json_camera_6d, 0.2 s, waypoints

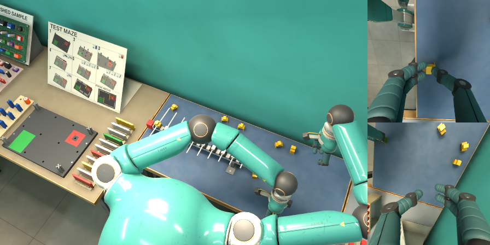R 470 116 1223, 5 57 82, 8 -82 56, 24, tips 0 -21 146, 12 20 147, -12 20 147. L 318 318 1254, 6 57 82, 46 -74 49, 8, tips 0 14 146, 12 -12 148, -12 -12 148. Base. Camera 1262, -5 -57 -82
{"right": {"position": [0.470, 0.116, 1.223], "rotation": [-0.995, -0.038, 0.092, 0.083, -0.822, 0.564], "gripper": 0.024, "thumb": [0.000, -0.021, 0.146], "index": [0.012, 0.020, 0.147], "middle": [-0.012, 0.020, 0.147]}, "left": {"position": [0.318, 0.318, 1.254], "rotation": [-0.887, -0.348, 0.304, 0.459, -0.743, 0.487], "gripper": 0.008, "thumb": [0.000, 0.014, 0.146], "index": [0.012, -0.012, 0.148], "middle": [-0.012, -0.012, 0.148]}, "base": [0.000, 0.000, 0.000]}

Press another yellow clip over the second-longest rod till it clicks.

{"right": {"position": [0.470, 0.116, 1.223], "rotation": [-0.995, -0.038, 0.091, 0.083, -0.822, 0.564], "gripper": 0.024, "thumb": [0.000, -0.021, 0.146], "index": [0.012, 0.020, 0.147], "middle": [-0.012, 0.020, 0.147]}, "left": {"position": [0.318, 0.318, 1.254], "rotation": [-0.887, -0.349, 0.304, 0.459, -0.744, 0.486], "gripper": 0.000, "thumb": [0.000, 0.006, 0.142], "index": [0.012, -0.006, 0.144], "middle": [-0.012, -0.006, 0.145]}, "base": [0.000, 0.000, 0.000]}
